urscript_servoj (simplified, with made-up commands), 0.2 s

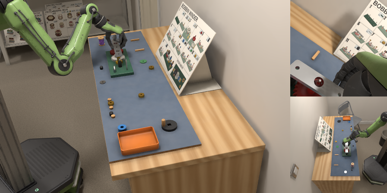R joints 12 22 122 -104 35, 487 -298 96, 0 -1 -100, 83 -56 1, 26, tips 15 25 124, 23 66 125, 7 66 125, -10 44 56. Torso joints 700. Base. Camera -436 -1495 780, 56 62 -55, 71 -70 -6
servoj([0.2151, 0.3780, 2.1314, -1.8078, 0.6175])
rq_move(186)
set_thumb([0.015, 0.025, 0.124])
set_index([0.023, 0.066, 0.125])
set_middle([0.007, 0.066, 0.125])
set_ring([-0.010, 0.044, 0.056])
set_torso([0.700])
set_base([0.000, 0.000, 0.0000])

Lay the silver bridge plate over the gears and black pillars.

servoj([0.2044, 0.3751, 2.1237, -1.7904, 0.6208])
rq_move(225)
set_thumb([0.018, 0.058, 0.112])
set_index([0.021, 0.048, 0.119])
set_middle([0.005, 0.050, 0.119])
